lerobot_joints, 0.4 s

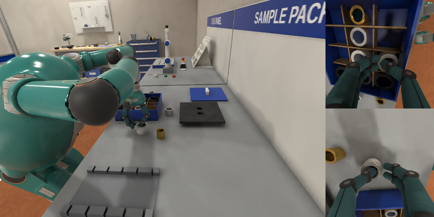R joints 107 72 -67 130 98 -90 -82, 393 -157 888, 0 0 -100, -96 27 0, 15, tips 0 -17 146, 12 16 147, -12 15 147. L joints 111 53 -66 135 -93 94 -88, 370 60 898, 20 -4 -98, -95 25 -20, 0, tips 0 9 144, 12 -6 146, -12 -8 146. Torso joints 380. Base. Camera 412 -782 1247, 13 89 -43, 98 -17 -5
{"right_j1.pos": 106.9, "right_j2.pos": 71.7, "right_j3.pos": -66.9, "right_j4.pos": 129.6, "right_j5.pos": 98.4, "right_j6.pos": -90.1, "right_j7.pos": -81.8, "right_grip.pos": 12, "right_thumb_x.pos": 0.0, "right_thumb_y.pos": -16.7, "right_thumb_z.pos": 145.7, "right_index_x.pos": 11.5, "right_index_y.pos": 15.8, "right_index_z.pos": 146.8, "right_middle_x.pos": -11.5, "right_middle_y.pos": 15.3, "right_middle_z.pos": 146.7, "left_j1.pos": 111.3, "left_j2.pos": 53.0, "left_j3.pos": -65.5, "left_j4.pos": 135.3, "left_j5.pos": -93.0, "left_j6.pos": 94.5, "left_j7.pos": -87.9, "left_grip.pos": 0, "left_thumb_x.pos": 0.0, "left_thumb_y.pos": 8.9, "left_thumb_z.pos": 144.5, "left_index_x.pos": 11.5, "left_index_y.pos": -6.3, "left_index_z.pos": 146.0, "left_middle_x.pos": -11.5, "left_middle_y.pos": -7.7, "left_middle_z.pos": 146.4, "t1.pos": 380.5, "forward.pos": 0.0, "left.pos": 0.0, "turn_left.pos": 0.0}

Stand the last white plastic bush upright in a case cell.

{"right_j1.pos": 106.9, "right_j2.pos": 71.7, "right_j3.pos": -66.9, "right_j4.pos": 129.7, "right_j5.pos": 98.3, "right_j6.pos": -90.1, "right_j7.pos": -81.7, "right_grip.pos": 10, "right_thumb_x.pos": 0.0, "right_thumb_y.pos": -14.2, "right_thumb_z.pos": 145.7, "right_index_x.pos": 11.5, "right_index_y.pos": 13.2, "right_index_z.pos": 146.8, "right_middle_x.pos": -11.5, "right_middle_y.pos": 13.5, "right_middle_z.pos": 146.7, "left_j1.pos": 111.5, "left_j2.pos": 52.8, "left_j3.pos": -65.7, "left_j4.pos": 135.6, "left_j5.pos": -93.5, "left_j6.pos": 94.8, "left_j7.pos": -87.5, "left_grip.pos": 0, "left_thumb_x.pos": 0.0, "left_thumb_y.pos": -11.6, "left_thumb_z.pos": 133.4, "left_index_x.pos": 11.5, "left_index_y.pos": 9.6, "left_index_z.pos": 137.5, "left_middle_x.pos": -11.5, "left_middle_y.pos": 10.8, "left_middle_z.pos": 137.0, "t1.pos": 380.5, "forward.pos": 0.0, "left.pos": 0.1, "turn_left.pos": 0.0}
